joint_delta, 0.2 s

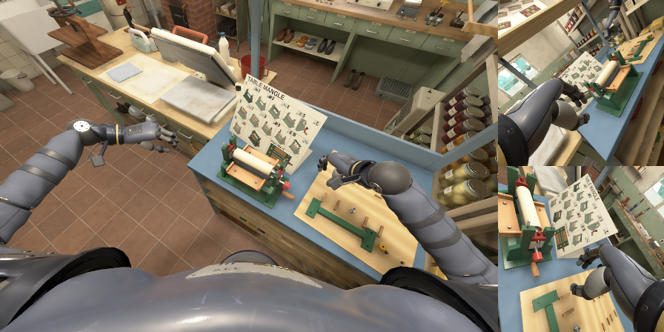R joints -3 49 -14 135 31 -73 29, 416 -237 223, 4 2 -100, 97 24 4, 40, tips 15 20 125, 24 75 125, 6 76 125, -10 40 66, -21 39 60. L joints 9 62 -15 95 121 -58 -73, 481 301 250, 17 -40 -90, -37 82 -43, 20, tips 15 -30 125, 24 -64 126, 7 -64 126, -10 -40 66, -22 -39 59. Torso joints 911. Base. Camera 119 4 747, 52 3 -85, 6 -100 0

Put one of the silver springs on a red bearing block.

R409489563500417491597496t500503499i500496500m500497499r500500500l500500499 L500500500500499500500501t500501500i500500500m500500500r500500499l500500500
